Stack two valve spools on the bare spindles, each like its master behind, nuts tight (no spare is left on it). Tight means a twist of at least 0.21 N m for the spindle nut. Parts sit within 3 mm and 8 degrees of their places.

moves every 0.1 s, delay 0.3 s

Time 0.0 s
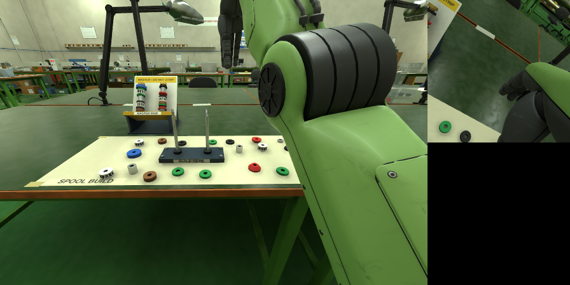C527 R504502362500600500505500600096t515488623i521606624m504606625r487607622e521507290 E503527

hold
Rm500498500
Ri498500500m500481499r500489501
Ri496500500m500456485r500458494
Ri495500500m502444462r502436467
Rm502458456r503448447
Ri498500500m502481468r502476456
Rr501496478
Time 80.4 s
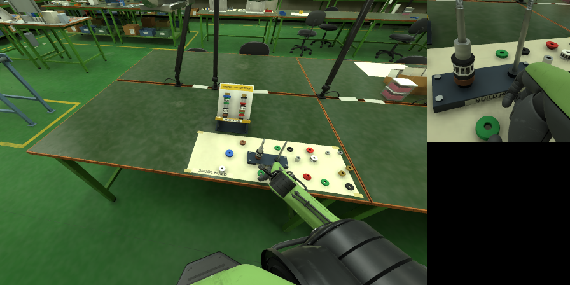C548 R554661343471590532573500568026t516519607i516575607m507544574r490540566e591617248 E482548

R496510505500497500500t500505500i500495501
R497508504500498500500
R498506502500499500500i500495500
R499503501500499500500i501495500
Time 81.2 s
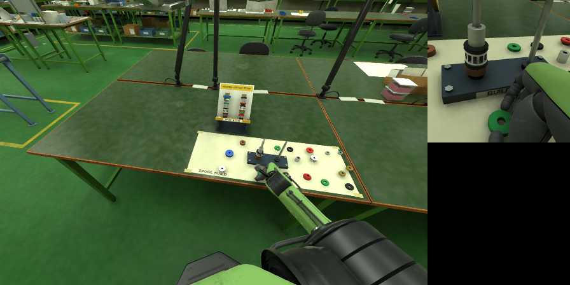C548 R552667347469590530569500572018t517523607i517569608m507544574r490540566e586621248 E482548

R500498500t501511497i501494496r500500497
R500493500500502500500m500500497
R500486500500504500500t501509497i502490497m500500497r500500497
R500475503500508500500m500500497r500500497
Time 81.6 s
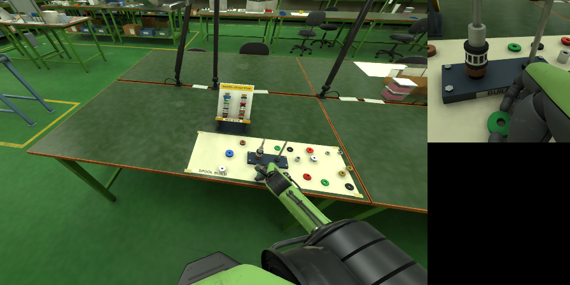C548 R552667347469590530569500572018t517523606i517567607m507544573r490540565e586621248 E482548

R501466508500511500500m500500497
R501461514500514500500t500509497m500500497r500501497
R501459518500515500500
R502457519500514500500m500500497r500501497
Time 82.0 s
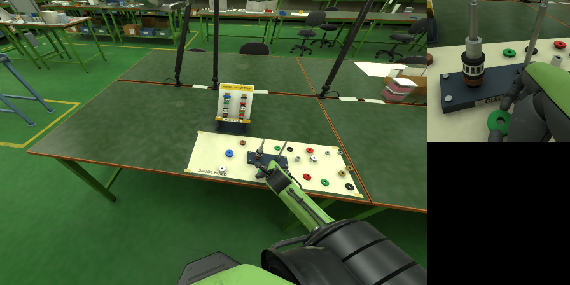C548 R552658348471590533575500566017t518524607i518568608m507544569r490540561e586620253 E482548

R504457518500513500500
R505459517500511500500
R504463515500509499500m500501498r500501499
R503470512499506499500
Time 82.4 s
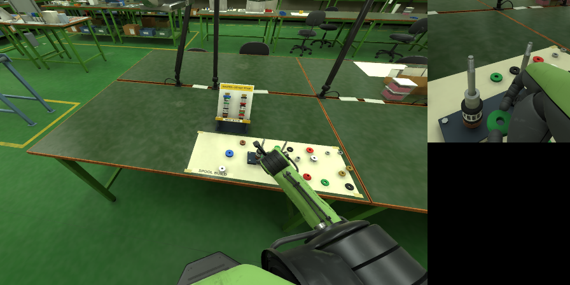C548 R553643354478590538586500550016t518524607i518567608m507544566r490541558e582622264 E482548

R502479508500504500500
R502489504
hold
hold
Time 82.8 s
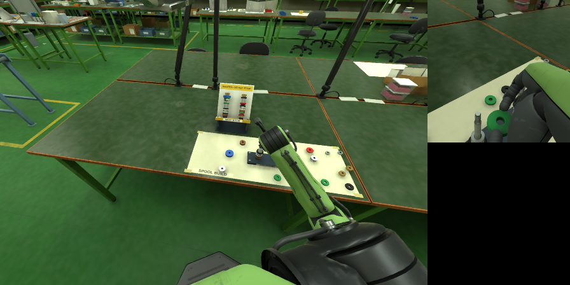C548 R554626361483590540593500538017t518524607i518568608m507545563r490542556e576619280 E482548

hold
hold
hold
R499500500
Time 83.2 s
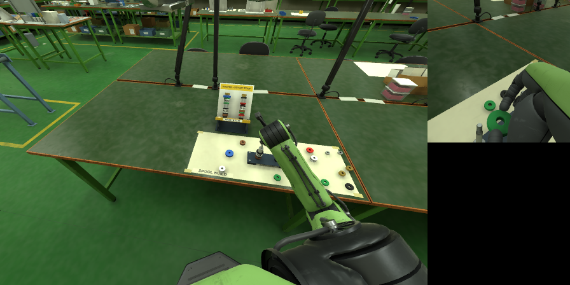C548 R555624362484590541593500536017t518524607i518568608m507545563r490542556e576619280 E482548

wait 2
R495501508500497500500
R491502515500494500500
R491504514499494500500
R494506509500495500500
R497508503
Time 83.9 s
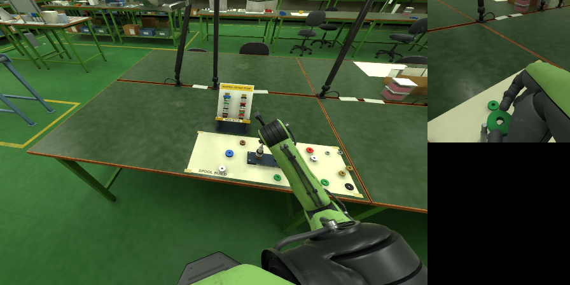C548 R553625364482590540592500540017t518524607i518568608m507545563r490542556e575619281 E482548

R499511499500498500500
R499514499500498500500
R499518500500497500500
R500526500499497500500
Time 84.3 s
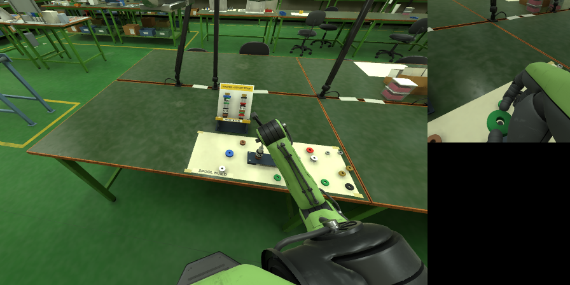C548 R551627367480590539589500545017t518525607i518568608m507545563r490542556e572621282 E482548

R500525499500496500500
R500523498500496500500
R499521499499497500500t500505498i501492497
R500515499t499501500i500496499
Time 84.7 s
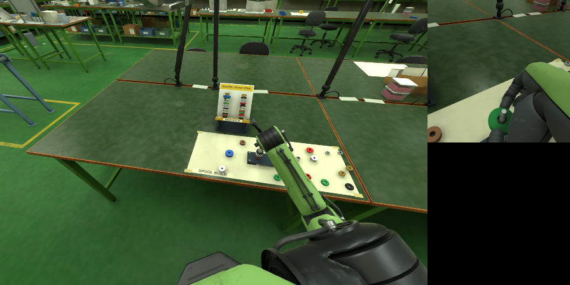C548 R551635367478590538587500549016t517526606i518568607m507545563r490542556e573622278 E482548

Rt499499500i500499499
R500502499t499497501i500501500
Rt500495501i500502499
Rt500494502i500503500
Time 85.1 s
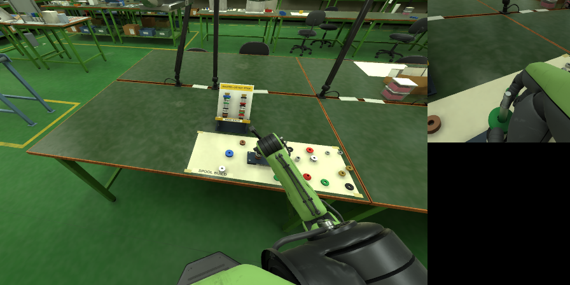C548 R551642367477590537585501553016t517526606i518570608m507545563r490542556e573624274 E482548

Rt499495500i499505500m500499505r500499504
Rm500499506r500498506
R501499500m500500506r500498507
R501499499i499500500m500500506r500499505
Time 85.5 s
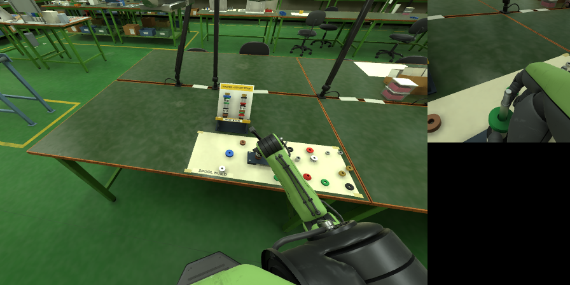C548 R551642367477590537585501553024t517520607i517573607m507545564r490542557e573624273 E482548

R503492493501502500500m500500505r500500504
R506483485501505499500
R504485477500505499500m500500502
R499493472
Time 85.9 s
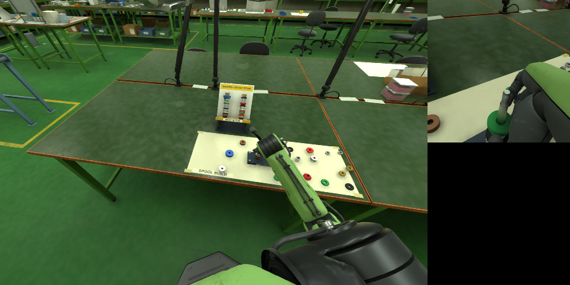C548 R551642367477590537585500552026t516519606i516575608m507544571r490540564e574624273 E482548

R486501479500494500500
R474507490500486500500
R467510496499483500500
R464511496499482500500
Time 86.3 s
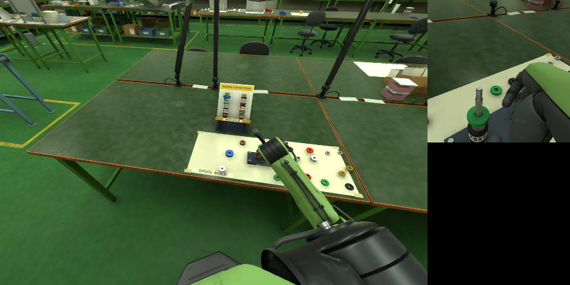C548 R552637357479590538587499549026t516519606i516575608m507544574r490540566e579622270 E482548

R462512496500482501500
R460513495500482501500t500501500i500499500
R458515494500482500500t500502500i500498500
R456517493500482500500t501500500i500499500
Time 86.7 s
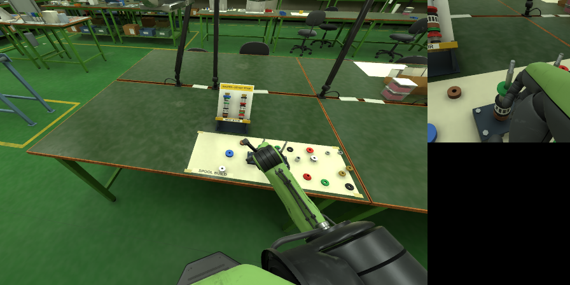C548 R535641354469590530570500572026t516519606i516575608m507544574r490541566e570629263 E482548

R456520492500482500500t501500500
R457524492500484501500
R469526494500488501500
R483525497500493500500
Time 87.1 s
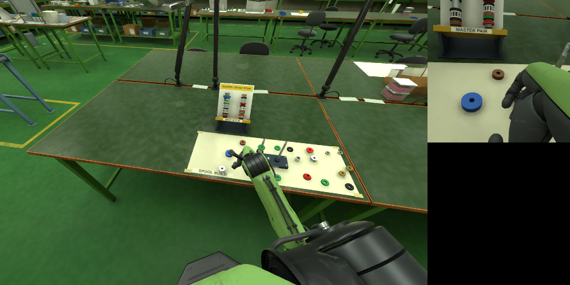C548 R517649351462590520547500588024t517519606i516574608m507544574r490541566e554635258 E482548

R493517499
hold
hold
R500500500500500500500
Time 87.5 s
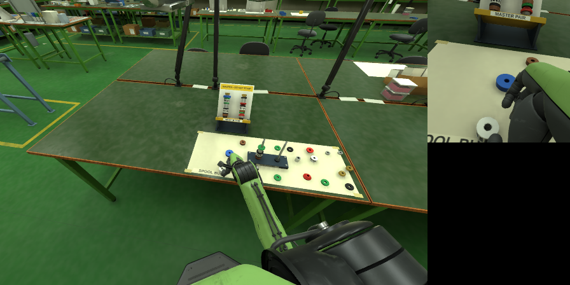C548 R508658349460590515537500593025t517519606i516574608m507544574r490540566e547637253 E482548

hold
R497504501500499500500
R494508504
R494510505500498500500
R495509504t500502500i500498500
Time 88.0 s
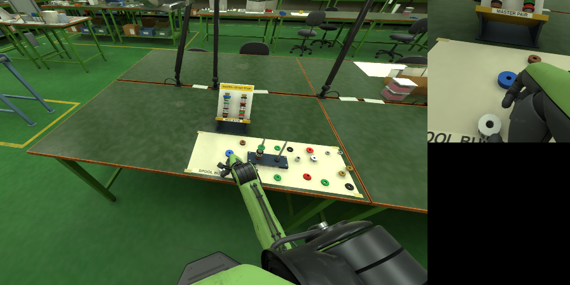C548 R508659349460590515536500593025t517519606i516574608m507544574r490540566e546638253 E482548

R496508502500499500500t500504500i501495500
R497506501
R498503500i500495500
R499501500t500503500i500495500
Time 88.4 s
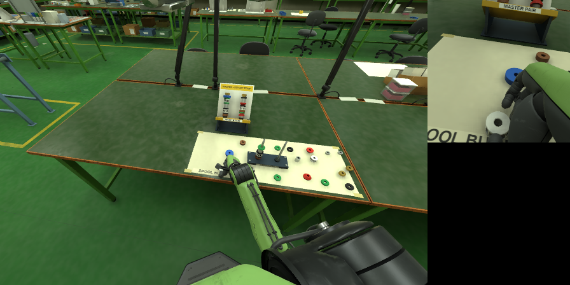C548 R505664351459590514534501594022t517521606i517572608m507544574r490540566e543638253 E482548

R500500500500500500500i500495500
R500500500t500499500i500499500
Rt500503499i501496498m500500498r500500498
R500500500t500507497i501493496m500500497r500500497
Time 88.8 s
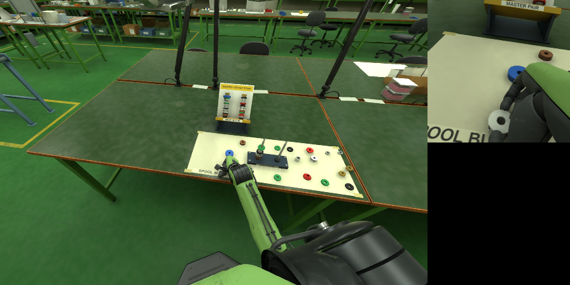C548 R504664351459590514534501594017t517524606i517567608m507544574r490540566e543638253 E482548

R500494500t500509497i501492496m500500497
R501486500t501510497i502490496m500500497r500500497
R509474502500504500500m500500497r500500497
R519465504500508500500m500500497
